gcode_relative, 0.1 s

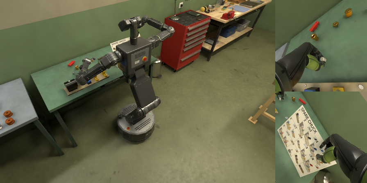R 400 -319 1146, 0 -1 -100, 87 50 0, 14, tips 15 27 125, 15 67 125, 7 44 74, -10 40 66, -21 39 60. L 489 329 877, 1 0 -100, -97 -26 -1, 4, tips 15 -33 124, 16 -60 125, 7 -44 66, -10 -40 58, -21 -40 53. Base. Camera -975 762 1980, 55 -44 -71, -63 -78 0

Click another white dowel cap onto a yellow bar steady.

T1 G91 G1 X0.0 Y0.0 Z0.0 A0.0 B0.0 C0.0 S13.8
T2 G91 G1 X-0.8 Y-0.2 Z17.9 A0.0 B0.0 C0.0 S0.0
